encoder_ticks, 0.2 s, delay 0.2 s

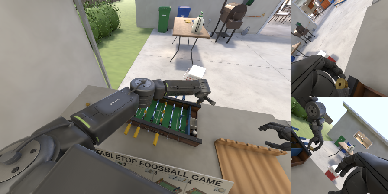R joints 63 108 -80 130 72 -12 15, 426 -363 224, 38 14 -91, 86 32 41, 38, tips 12 14 105, 20 64 105, 5 65 105, -8 34 56, -18 33 50. L joints 79 -8 -93 50 59 -51 40, 617 -154 115, 0 0 -100, -88 48 0, 19, tips 13 -24 104, 20 -54 105, 5 -57 105, -8 -36 49, -18 -35 44. Torso joints 722. Base. Camera 127 26 610, 62 24 -75, 36 -93 0
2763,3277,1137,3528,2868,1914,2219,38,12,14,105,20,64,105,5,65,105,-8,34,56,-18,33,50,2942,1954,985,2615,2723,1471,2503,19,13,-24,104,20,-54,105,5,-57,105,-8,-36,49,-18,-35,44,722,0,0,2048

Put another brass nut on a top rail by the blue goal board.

2763,3277,1137,3528,2868,1914,2219,37,12,14,105,20,64,105,5,64,105,-8,34,55,-17,33,50,2932,1950,981,2609,2715,1480,2507,4,13,-30,103,20,-53,105,5,-53,104,-8,-36,49,-18,-35,44,722,0,0,2048
